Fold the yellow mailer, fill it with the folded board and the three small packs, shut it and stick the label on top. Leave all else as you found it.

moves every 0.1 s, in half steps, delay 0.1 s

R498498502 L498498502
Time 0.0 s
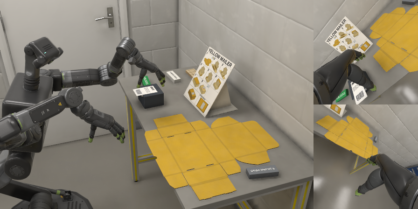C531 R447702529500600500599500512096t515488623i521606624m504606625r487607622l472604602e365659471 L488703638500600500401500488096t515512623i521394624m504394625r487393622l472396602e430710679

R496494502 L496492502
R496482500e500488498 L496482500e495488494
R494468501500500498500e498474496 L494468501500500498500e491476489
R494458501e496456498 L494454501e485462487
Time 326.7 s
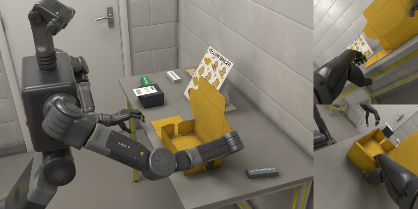C531 R542745532497600503446495584003t518549619i521569626m502565626r486561624l470593608e492690474 L469744610568570522433571479058t515490624i521417625m504416625r487416621l472414609e393687656

Ri500490498 B485500500
Rr500497500
hold
hold
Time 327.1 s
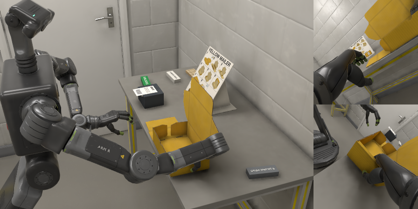C531 R531744529498600504446496584003t518549619i521570626m502565627r486561624l470593608e484690473 L459743606568569522434572480058t515490624i521417625m504416625r487416621l472414609e386687653

Rr501496499
hold
hold
hold
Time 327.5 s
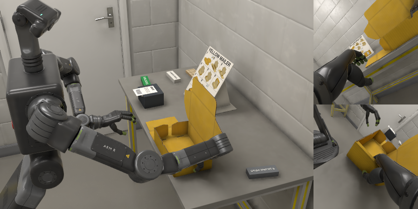C531 R533745530498600504446496584003t518549619i521569626m503565627r486561625l470593608e485690472 L460743607568570522433572479058t515490624i521417625m504416625r487416621l472414609e386687653

hold
hold
hold
hold
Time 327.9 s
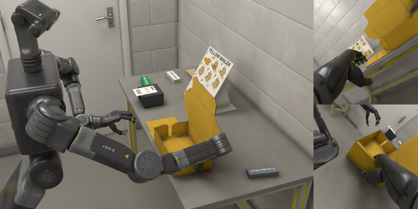C531 R533745529497600503446496584003t518549619i521569626m503565627r486560625l470593608e485690472 L460743607568570522433571479058t515490624i521417625m504416625r487416621l472414609e386687653

hold
R500498498500498500500
hold
R500498500500496500500
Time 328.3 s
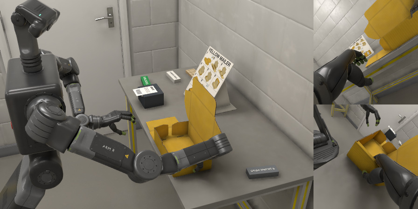C531 R533745529498600504445496584003t518549619i521570626m503565627r486560625l470593608e485690473 L460743607568570522433572479058t515490624i521417625m504416625r487416621l472414609e386687653

R498498500498494500500
R498498500498492500500
R498498500500492500500
R498498500500492500500
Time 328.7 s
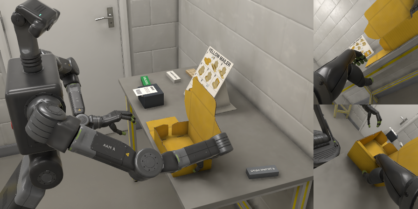C531 R533745530497600503442496582003t518549619i521570626m502565626r486560624l470593608e485689474 L460743607568570522433572479058t515490624i521417625m504416625r487416621l472414609e386687653

R498498498500492500500
R498498498498492500500
R498498498498492500500
R498498500500492500500
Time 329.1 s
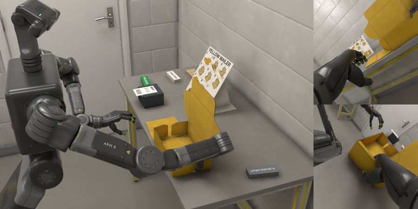C531 R533745530497600503438496578003t519549619i521570626m503564626r486559624l470593608e486688476 L460743607568570522433572479058t515490624i521417625m504416625r487416621l472414609e386687653

Rr500497500
R498498498m500499500r500496500
hold
R498498498500498500500
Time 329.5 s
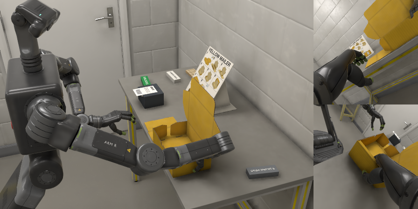C531 R533745530497600503436496576003t519549619i521570626m502564626r486557625l470593608e486687477 L460743607568570522433572479058t515490624i521417625m504416625r487416621l472414609e386687653

R498498498
hold
hold
Rt499519491i501494501m500505500r499508501
Rt499520490m500507500r500507500
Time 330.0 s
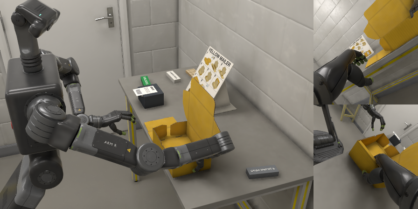C531 R533745530497600503435495576003t519549619i521570626m502564626r486557625l470593608e487687478 L460743607568570522433572479058t515490624i521417625m504416625r487416621l472414609e386687653

Rt498521488i501492500m500507500r501507499
Rt500524484r501505499
Rt502525482m500498500r500498499
Rt503527479m500495500r500491499
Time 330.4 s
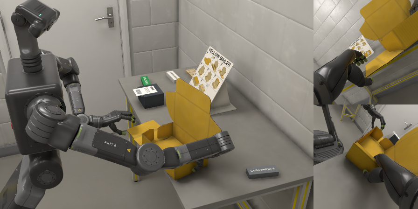C531 R533745530497600503435496576004t516553618i522573628m502572627r486569625l470594608e487687478 L460743607568570522433572479058t515490624i521417625m504416625r487416621l472414609e386687653

Rt504527478i500493499m500491499r500491500
Rt501511493m500492499
Rt504517488m501489498r501493499
Rt505523482m501489498
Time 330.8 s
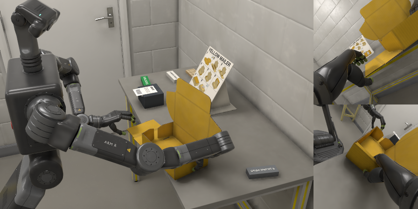C531 R533745530497600503435496576004t517553618i522573628m502570627r485567626l470593608e487687478 L460743607568570522433572479058t515490624i521417625m504416625r487416621l472414609e386687653

Rt506527479i500493499m501488497r500496499
Rm501487496
Rt505526478m501488496r500497500
hold
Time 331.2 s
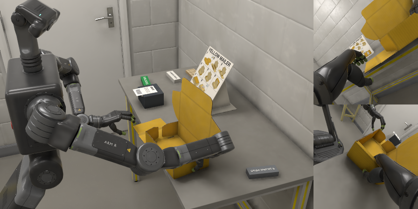C531 R533745530497600503435496576002t519553618i522573628m502568627r485564626l470593608e487687478 L460743607568570522433572479058t515490624i521417625m504416625r487416621l472414609e386687653

hold
R498504498
R498510498
R498514498
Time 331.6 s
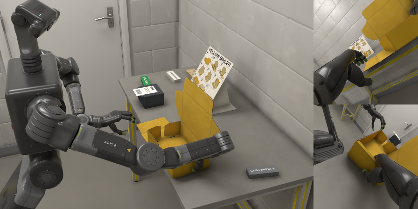C531 R533745530497600503435496576002t519553618i522573628m502567627r485564626l470593608e486687478 L460743607568570522433572479058t515490624i521417625m504416625r487416621l472414609e386687653

R500520498r500497500
R500522496i500496500r500495499
R500524496r500495499
Rr500494499
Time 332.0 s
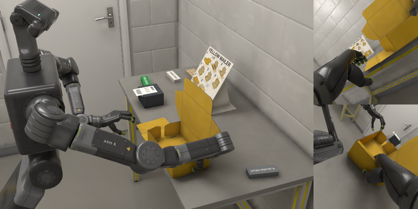C531 R533745530497600504435495576002t520553618i522573628m502567626r485562626l470593608e487686479 L460743607568570522433572480058t515490624i521417625m504416625r487416621l472414609e386687653

hold
hold
R500526496 L502504502t500504500i500496500m500496500r500496500l501499500
L502512504500500498500
L501524506502500496500
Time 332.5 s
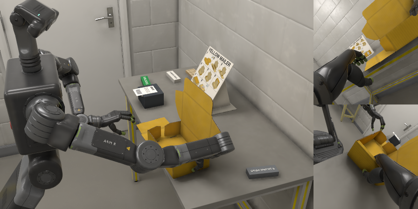C531 R533745530497600504435495575002t520553618i522573628m502567626r484561626l469593608e487686479 L460743607568570522433572479060t515491624i521416626m504415625r487415622l472413609e386687653

L501534508501500494500l500499500
L499544510503500492500
L499550510503502490500l500498500
L499554506503502490500
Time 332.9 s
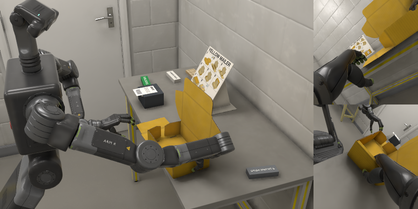C531 R533745530496600504434495575002t520553618i522573628m502567626r484561626l469593608e487686479 L459750609571566523437575480066t515494624i521413626m504413625r487412621l473412609e386691651

L503558506501500492500l500499500e514534475
L511558505
L519554506
L525536506502500500500
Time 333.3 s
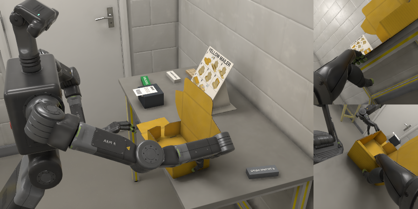C531 R533745530497600504434495575002t520553618i522573628m502567626r484561626l469593608e487686480 L460761610575561523441579482066t515494624i521413626m504413625r487412621l473410609e388697647

L531516507
L529500507
L523496506
L512496503
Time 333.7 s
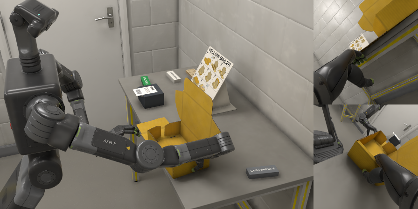C531 R533745530496600504434495575002t520553618i522573628m502567626r484561626l469593608e487686480 L465766612576561523442579482066t515494624i521413626m504413625r487412621l473410609e391700644

hold
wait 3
L504500500
L506502499
hold
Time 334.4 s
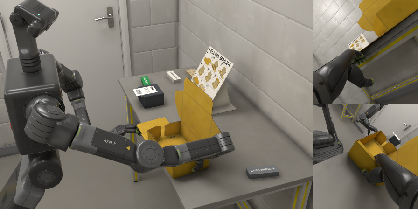C531 R533745530496600504434494575002t520553618i522573628m502567626r484561626l469593608e487686480 L466765612576561523442579482066t515494624i521413626m504413625r487412621l473410609e391699644

hold
hold
L504496500498500502500
L504490500m501500501
L502480502498500504500
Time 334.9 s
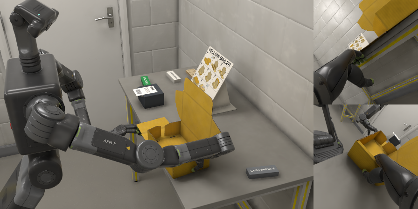C531 R533745530496600504434494575002t520553618i522573628m502567626r484561626l469593608e487686480 L466765612575561523441579482066t515494624i521413626m504413625r487412621l473410609e391700644

L502472504498502504500e500476520
L504462504499502506500
L504456504499502508500
L504452502497504510500
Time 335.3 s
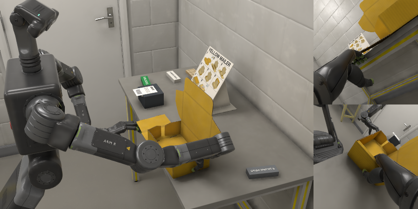C531 R533745530496600504434494575002t520553618i522573628m502567626r484561626l469593608e487686479 L466760613574564522439577481066t515494624i521413626m505413626r487412621l473410609e391695648

L504452502497506512500m499499499
L506450499497508514500
L506452497495508515500
R498526496496502498500 L506452495495508515500m500498500
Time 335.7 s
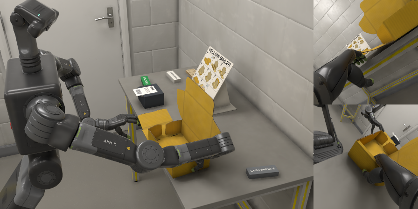C531 R533745530496600505434494575002t520553617i522573628m502567627r484561626l469593608e487686480 L466751613569570518432571483066t515494624i521413626m504414625r487412621l473410609e387687654

L506452495497508514500
R499528494 L508450495498512516500m500497500e488448521
L511452493498516518500
L513452491498516518500
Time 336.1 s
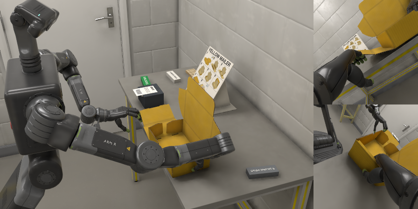C531 R533745530496600506435493575002t520553617i521574628m502567627r484561626l469593608e487686479 L467742612562577512424564485066t515494624i521413626m504414625r487412621l473410609e384677658

L515456487498516516500
L515460485498514516500
L515468485499514514500
L513478489499510510500
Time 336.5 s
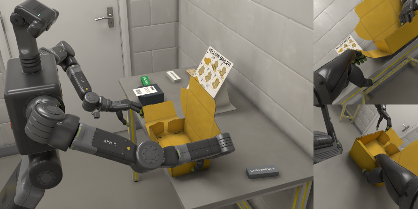C531 R533745530496600506435493575002t520553617i521574628m502567627r484561626l469593608e487686480 L468733610554584505416554493066t515494624i521413626m504413625r487412621l473410609e381669661

L511486493m501497500
L508492495500502502500
R497528494 Lm501496500
Lm500496500
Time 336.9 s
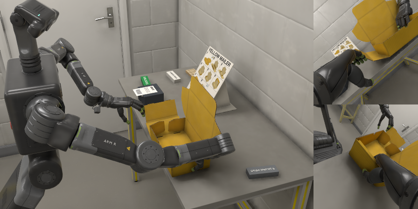C531 R533745530496600506435492575002t520554617i521575628m502567627r484561626l469593608e487686480 L469730608550586502414550496066t515494624i521413626m504414625r487412621l473410609e381666662

hold
hold
Li500513500r500489500l500491496
Lr500485498l500493497
Li500511500r500485498l499495498
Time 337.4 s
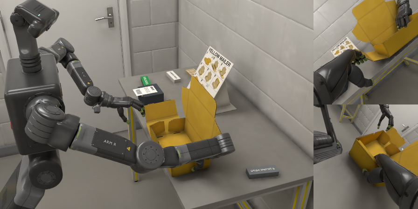C531 R533745530496600506435492576002t520554617i521575628m502567627r484561626l469593608e487686479 L469730608550586502414550497064t515494624i521416626m504413625r487409622l473408608e381666662

Lr500489498l498495498
Lr500493499
Lr499494499l499494497
Lr499495499l499494497
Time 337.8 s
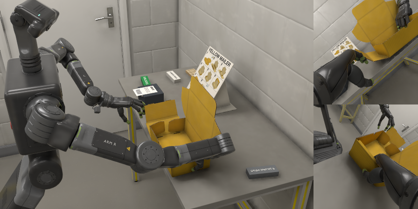C531 R533745530496600506435492576002t520554617i521575628m502567627r484561626l469593608e487686479 L470730608550586502414550496059t515494624i521427626m504413625r487392619l472402606e381666662

Lr500495499l499495497
Lr500496500l499495497
Lr500496500l499495497
hold
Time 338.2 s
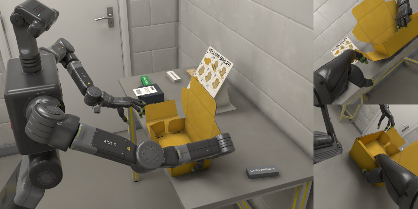C531 R533745530496600506435492576002t520554617i521575628m502567627r484561626l469593608e487686479 L470730608550586502414550496059t515494624i521427626m504413625r487385618l471398603e381666662

Ll498495497
Ll498495496
L504500498500502502500l498495496
L506498497500504502500l499495496
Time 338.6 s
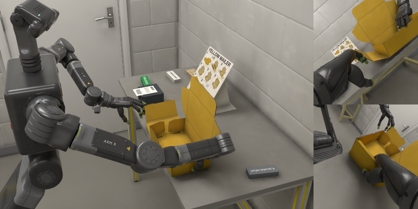C531 R533745530496600506435492576002t520554617i521575628m502567627r484561626l469593608e487686479 L470730608550586502414550496059t515494624i521427626m504413625r487383618l469391599e381666662

L508496495500510502500
L509494491500516502500l499496497
L513494489500520504500
L515494487501524506500
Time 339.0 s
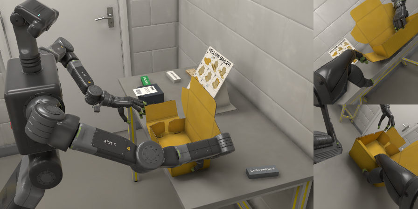C531 R533745531496600506435493576002t520554617i521574628m502567627r484560626l469593608e487686479 L470730607550587499413550502059t515494624i521427626m504412625r487383618l468388597e380665662

L515492489501528506500
L515490491502528504500
L517488490502528504500
L517488488501528506500
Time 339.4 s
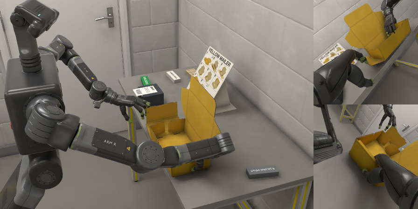C531 R533745531496600506435493576002t520554617i521574628m502567626r484560626l469593608e487686479 L473728605546588491413547517060t515494624i521427626m504412625r487383618l468386595e380662662

L517486490501530506500
L519484490502530504500
L521484492502528504500
L521486492500528504500
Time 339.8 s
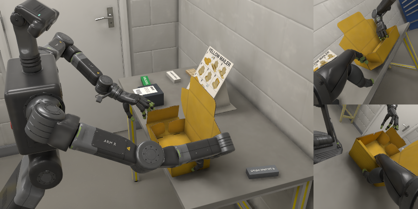C531 R533745531496600506435493576002t520554617i521574628m502567626r484560626l469593608e487686479 L476726603541590483417544535059t515494624i521427626m503412625r487383618l468386595e382659663

L524488494500528504500
L524492494502528502500
L526494494502528502500
L526494494502528504500
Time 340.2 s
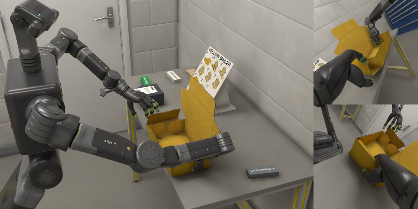C531 R533745531496600505435494576002t520554617i521574628m502566626r484560626l469593608e487686479 L480724601535591477424542550059t515494624i521427626m504412625r487383618l468386595e388653663

L528494495502528504500
L530496497502526502500e541490492
L530498497502526502500i499498499
L532498497502528504500i499499499
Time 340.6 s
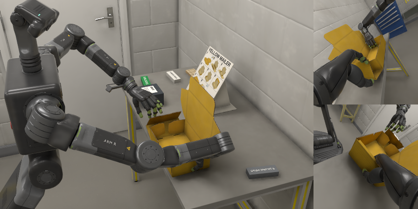C531 R533745531496600505435494576002t520554617i521574628m502566626r484560626l469593608e487686480 L484723600529591471435541564060t515494624i521428626m504411625r487383618l468386595e398649662

L536500497502528504500
L536500495502528502500i500501500
L538500494502526502500i501500501
Ri500497500 L540502494502528502500i501500501
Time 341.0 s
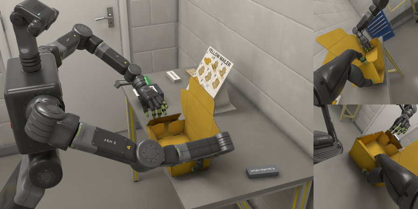C531 R533745531496600504435494576002t521554617i521574628m502566626r484560626l469593608e487685480 L490722600521592468448539576060t515494624i520429624m504410625r487383618l468386595e408649659

L542504494502526500500i502500501
L538506496502522500500i501498501
L532506497502518500500
L524504496502512502500i499499500
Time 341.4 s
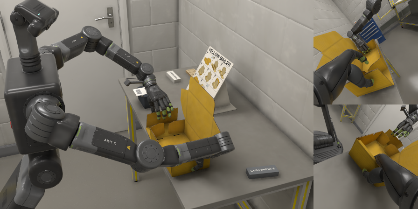C531 R533745531496600504435494576002t521554617i521574628m502566626r484560626l469593608e487686480 L497723599515593465463538585061t515495624i522429626m504410625r487383618l468386595e419650654

L516504496
L508500497500502500500
hold
hold
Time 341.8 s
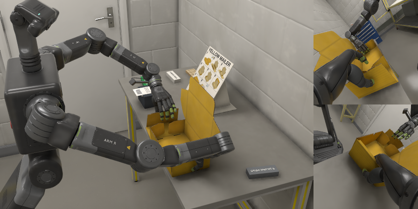C531 R533745531496600504435494576002t521554617i521574628m502566626r484560626l469593608e487685480 L500724599513593465467537587062t516495624i521428626m504410625r487383618l468386595e424651651

hold
L501502506t499498501i500485500m500503500r501529503l504521512
L500502516502500500500
L497506530504500502500t499497500l503515508
L495510537504502502500
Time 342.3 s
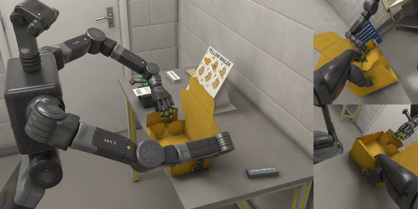C531 R533745531496600504435494576002t521554617i521574628m502566626r484560626l469593608e487685480 L500724600513593465468537587066t516495625i521416626m504412625r487407622l471403606e423651652

L497516530506502503500t499498500l501504502
L500522516511500505500
L502530504517500506500l501503501
L504538498519500506500
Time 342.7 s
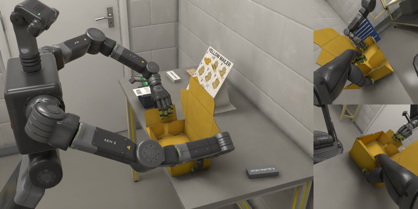C531 R533745531496600504435494576002t521554617i521574628m502566626r484560626l469593608e487685480 L499727607511595470467532589065t515493624i521413626m504413625r488412621l472409609e423652652

L504534496515500505500t500501500
L502526496510500503500
L502514498506500501500
hold
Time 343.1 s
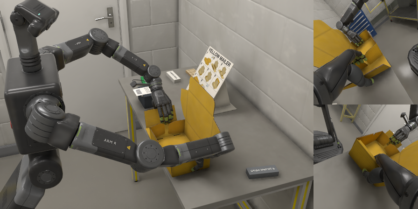C531 R533745531496600504435494576002t521554617i521574628m502566626r484560626l469593608e487685480 L499734607507598479466522592066t514493625i521413626m504413625r488412621l473410609e426651650

L502500498t501500500
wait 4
L502500496
hold
hold
hold
L501500494
L503500490
